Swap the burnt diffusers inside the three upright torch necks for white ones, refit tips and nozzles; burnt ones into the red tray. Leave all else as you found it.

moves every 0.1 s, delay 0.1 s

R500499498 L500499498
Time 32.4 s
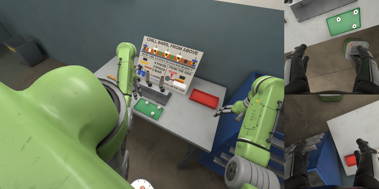C550 R608644327500600500435500576126t518426647i518574647m482574647r482426647e573607263 L481644384500600500565500424126t518574647i518426647m482426647r482574647e477609312 E549550

R500496498 L500496498
R499489498e500490501 L500490499e500491501
R499481498e500482500 L500481499e500483502
R500475498e501477501 L499475498e500477502
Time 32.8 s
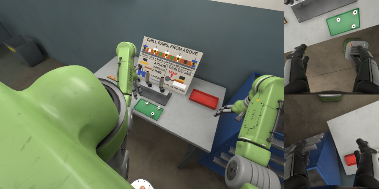C550 R608644327500600500435500576126t518426647i518574647m482574647r482426647e573608263 L481643384500600500565500424126t518574647i518426647m482426647r482574647e477610312 E549550

R500475497e501477501 L499475498e500477501
R499475497e501477501 L500476498e500478501
R499477498e500478500 L500477498e501479501
R500481498e500480500 L500481499e500482501
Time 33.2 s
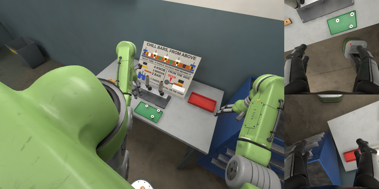C550 R608643327500600500435500576126t518426647i518574647m482574647r482426647e573608263 L481642384500600500565500424126t518574647i518426647m482426647r482574647e477609312 E549550

R500488498e500485499 L500488499e500488501
hold
hold
hold
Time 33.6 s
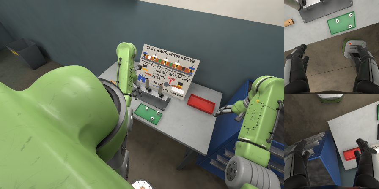C550 R608644327500600500435500576126t518426647i518574647m482574647r482426647e573607263 L481644385500600500565500424126t518574647i518426647m482426647r482574647e477609312 E549550

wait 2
R499499497
R499499496 L500498498500501500500
R500499495 L500499498500503500500
R501499494 L501499498500504500500e501497499
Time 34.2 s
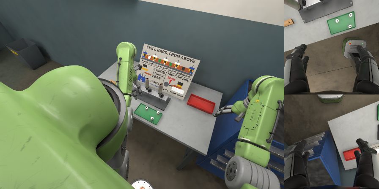C550 R608644327500600500435500576126t518426647i518574647m482574647r482426647e573607263 L481644384500600500564500423126t518574647i518426647m482426647r482574647e477609312 E549550

R501499493 L502499497500505500500e501497499
R500499492 L502499497501506500500
R500500491 L502499497501507500500
R501500490 L502498497500509500500
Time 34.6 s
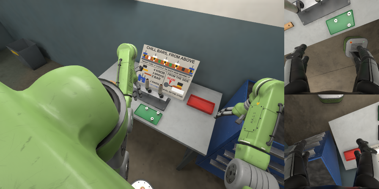C550 R608645325500600500435500576126t518426647i518574647m482574647r482426647e573609261 L481645384500600500558500419126t518574647i518426647m482426647r482574647e477609311 E549550

R501499488 L502499497500511500500
R501499487 L503500497500511500500
R501500486 L504499496500512500500
R502500484 L504498496500514500500
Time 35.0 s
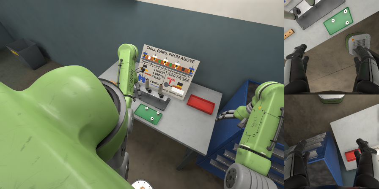C550 R609646321500600501435500576126t518426647i518574647m482574647r482426647e573611258 L483645384500600500545500411126t518574647i518426647m482426647r482574647e478609311 E549550

R502500483 L505499496500516500500
R502499483 L505499496500517500500
R502499482 L505499496500517500500
R503499481 L505499495500518500500
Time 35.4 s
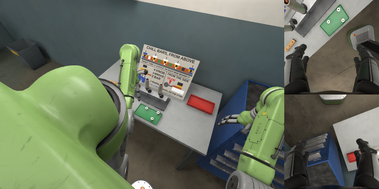C550 R610646314500600501435500576126t518426647i518574647m482574647r482426647e572611253 L485645383500600500523500403126t518574647i518426647m482426647r482574647e478608310 E549550

R503500481 L506499495500519500500
R503500481 L506499495500519500500
R503500481 L506499495500519500500
R503500481 L505499496500518499500
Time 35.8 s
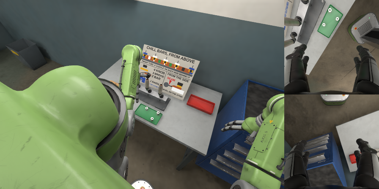C550 R611646307500600501435500576126t518426647i518574647m482574647r482426647e571611247 L487645381500600500495500400126t518574647i518426647m482426647r482574647e479607308 E549550

R503500481 L505500496500518500500
R503500481 L506500496500519500500e502503499
R503500481 L506499495500519500500
R503501481 L506498496500519500500
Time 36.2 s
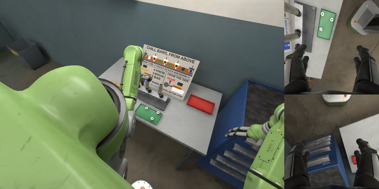C550 R613646299500600501435500576126t518426647i518574647m482574647r482426647e570612241 L490645380500600500467500406126t518574647i518426647m482426647r482574647e480607307 E549550

R503501480 L506499496500519500500e502503499
R503500480 L505500496500518500500
R502500480 L505500495500518500500
R502500480 L505499495500519499500
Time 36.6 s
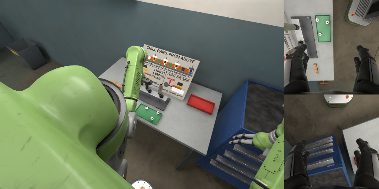C550 R614646291500600501435500576126t518426647i518574647m482574647r482426647e568612236 L492645379500600500441500419126t518574647i518426647m482426647r482574647e480607307 E549550

R503500481 L505500495500519499500e501502498
R504500481 L504500495500518500500e502505499
R504501482 L505500495500518500500e502504499
R504501482 L505499496500519500500
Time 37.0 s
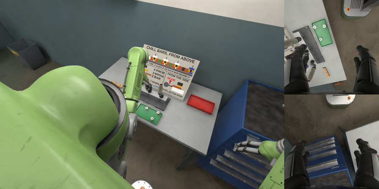C550 R615647283500600501435500576126t518426647i518574647m482574647r482426647e567612231 L495645378500600500421500439126t518574647i518426647m482426647r482574647e481607306 E549550

R503501481 L505499496500519500500
R503501481 L505499496500519500500
R503501481 L505500495500519500500e502503499
R504500481 L505500496501518500500
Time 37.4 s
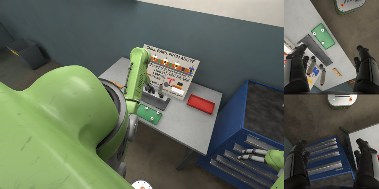C550 R617647275500600501435500576126t518426647i518574647m482574647r482426647e565613226 L497646376500600499406500465126t518574647i518426647m482426647r482574647e481607304 E549550

R503500481 L506500497500518500500
R502500481 L506499497500519500500
R502501481 L505499496500519500500
R502502481 L504500495500519500500e501503499
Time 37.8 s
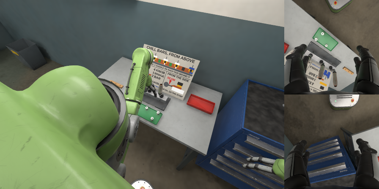C550 R618647268500600501435500576126t518426647i518574647m482574647r482426647e563612222 L500645375500600500400500492126t518574647i518426647m482426647r482574647e482607304 E549550

R502501481 L505500496500518500500e502505500
R502500481 L505499496500518500500e501502500
R503499481 L505499496500519500500e501502499
R503500481 L504500496500519500500e501502499
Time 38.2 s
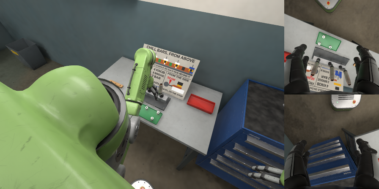C550 R619647260500600501435500576126t518426647i518574647m482574647r482426647e561612218 L502645374500600500402500521126t518574647i518426647m482426647r482574647e482607303 E549550

R502500482 L505500496500517500500
R502500483 L505499496500517499500
R502500485e495492493 L504499496500516499500e501502499
R502501486 L504499496500514500500
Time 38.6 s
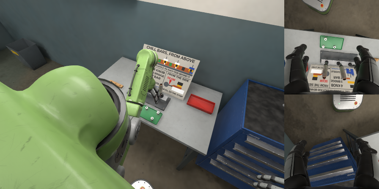C550 R621647252500600501435500576126t518426647i518574647m482574647r482426647e560612214 L505645372500600500412500547126t518574647i518426647m482426647r482574647e483607302 E549550

R501500487 L503499497500513500500
R501500488 L503500497500512500500
R501500489 L503499498500510500500
R501500490 L502499498500509500500
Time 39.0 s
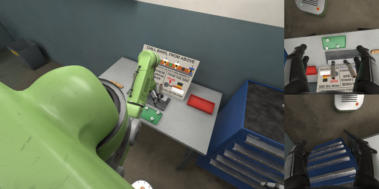C550 R621649247500600501435500576126t518426647i518574647m482574647r482426647e558611212 L506646371500600500423500564126t518574647i518426647m482426647r482574647e483608302 E549550

R501500492 L502499498500508500500
R500500493 L502500498500507500500e501505501
R500500494 L501500498500505500500
R500500495 L500499498500504500500
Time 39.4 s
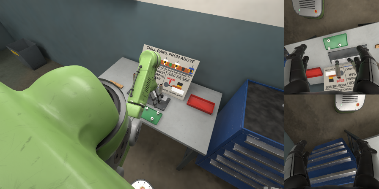C550 R622648244500600501435500576126t518426647i518574647m482574647r482426647e557611211 L508646371500600500432500573126t518574647i518426647m482426647r482574647e484608302 E549550

L500498499500503500500
R499500498
hold
hold
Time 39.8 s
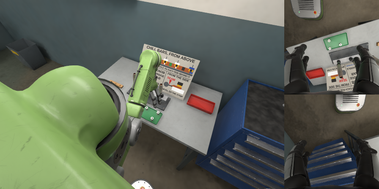C550 R622648242500600500435500576126t518426647i518574647m482574647r482426647e557611211 L508645371500600499435500576126t518574647i518426647m482426647r482574647e484608302 E549550

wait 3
R499499498 L499499498
hold
L499499498
hold
hold
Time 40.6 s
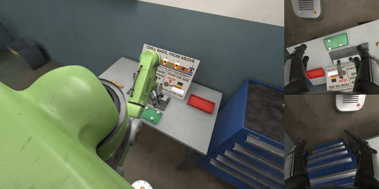C550 R622648242500600500435500576126t518426647i518574647m482574647r482426647e557611210 L508645370500600499435500576126t518574647i518426647m482426647r482574647e484608302 E549550

hold
B503505503
B508513508
B514522514
B519530519
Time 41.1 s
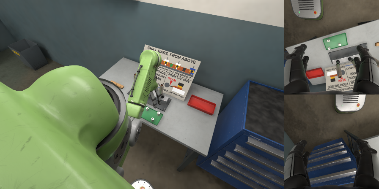C550 R622648243500600501435499576126t518426647i518574647m482574647r482426647e557611213 L508644371499600500435500576126t518574647i518426647m482426647r482574647e483608304 E549550

B524538524
B527545528
B530551531
B532554533
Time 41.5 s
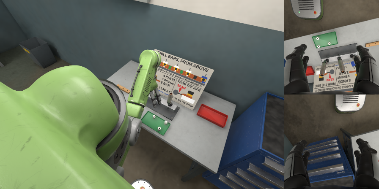C550 R622648243500600500435500576126t518426647i518574647m482574647r482426647e557611211 L507645371499600500435500576126t518574647i518426647m482426647r482574647e483608303 E549550

B534556535
B534557535
B533557535
B532554534
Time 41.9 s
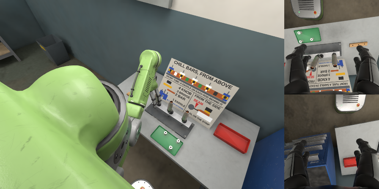C550 R622648242500600500435500576126t518426647i518574647m482574647r482426647e557611211 L508645370500600499435500576126t518574647i518426647m482426647r482574647e483608302 E549550

B530550531
B527544528
L500498496501501500500 B523538524
B519530519
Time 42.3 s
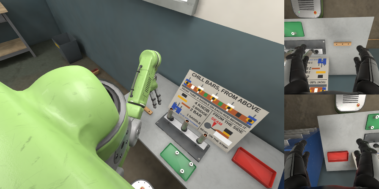C550 R622648241500600500435500576126t518426647i518574647m482574647r482426647e557610209 L508645370500600499435501576126t518574647i518426647m482426647r482574647e484607300 E549550

B514522514
B508513508
hold
hold
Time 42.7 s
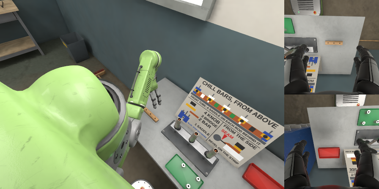C550 R622648241500600500435500576126t518426647i518574647m482574647r482426647e557610208 L508645369500600499436500577126t518574647i518426647m482426647r482574647e484608299 E549550

B500500500
E488501
E463504
E429508
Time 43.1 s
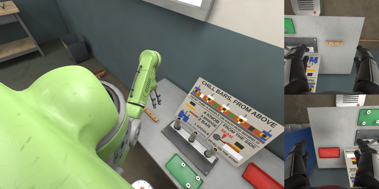C550 R622648244500600501435500576126t518426647i518574647m482574647r482426647e557611212 L506644371500600500435500576126t518574647i518426647m482426647r482574647e483608303 E549550

E399512
E381514
E380514
E395512
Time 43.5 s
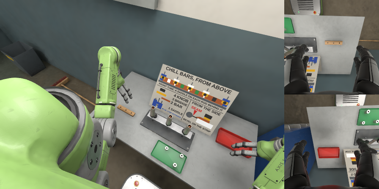C553 R609647288500600500412500547126t518426647i518574647m482574647r482426647e561610234 L455644365500600500412500547126t518574647i518426647m482426647r482574647e459607291 E528553

E426508
hold
hold
hold
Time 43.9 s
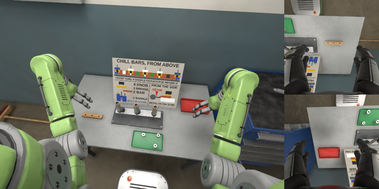C555 R581646326500600500401500511126t518426647i518574647m482574647r482426647e555609258 L410643341500600500401500512126t518574647i518426647m482426647r482574647e440606274 E506555

hold
hold
hold
hold
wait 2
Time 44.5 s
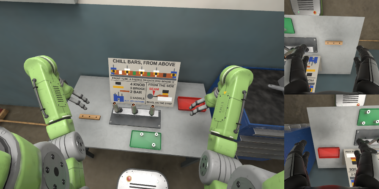C555 R580646327500600500400500509126t518426647i518574647m482574647r482426647e555609259 L408643339500600500400500510126t518574647i518426647m482426647r482574647e439606273 E505555

hold
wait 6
L504500500t500497501i500504502m500504502r500496502
L510500501t500490503i500514504m500514504r500486504
L519501502t500496500i500504500m500504500r500496500
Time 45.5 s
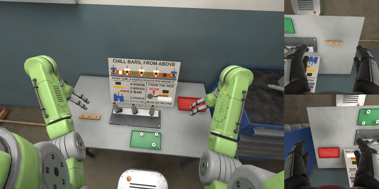C555 R580646327500600500400500509126t518426647i518574647m482574647r482426647e555609259 L409644339500600500400500510126t518573647i518427647m482427647r482573647e439606273 E505555

L526502503t500496499i500503498m500503498r500497498
L532503506t500495499i500502498m500502498r500498498
L536504507t500492501i500512502m500512502r500488502
L537503508t500502499i500500499m500500499r500500499
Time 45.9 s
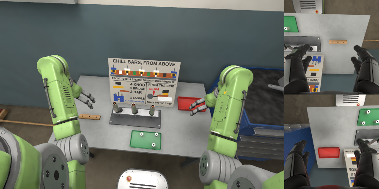C555 R580646327500600500400500509126t518426647i518574647m482574647r482426647e555609259 L419645341500600500400500510115t518565647i518435647m482435647r482565647e442608272 E505555

L537503508t500499499i500502499m500502499r500498499
L536502507t500493499i500505498m500505498r500495498
L536504506500499499500t500489499i500510499m500510499r500490499
L537504507t500490500i500511500m500511500r500489500
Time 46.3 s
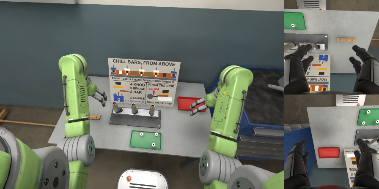C555 R579646327500600500400500509126t518426647i518574647m482574647r482426647e555609259 L435646345499600499400499510104t518560647i518441647m482441647r482559647e446610273 E505555

L536503508t500492500i500512500m500512500r500488500e509501506
L532503507t500494500i500512500m500512500r500488500e508499504
L527503505501500499500t500495500i500511500m500511500r500489500e507499503
L520502502t500494500i500505500m500505500r500495500e505500502
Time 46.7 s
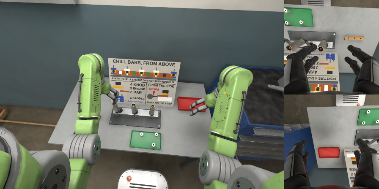C555 R579647327500600500400500509126t518426647i518574647m482574647r482426647e555609259 L451649348499600499400500509078t518549647i518455647m482455647r482545647e450611276 E505555

L512500501t500492500i500503500m500503500r500497500
L505499500t500501500i500505499m500505499r500495499
L501499499t500488498i500523495m500523495r500477495
Lt500496500i500500501m500500501r500500501
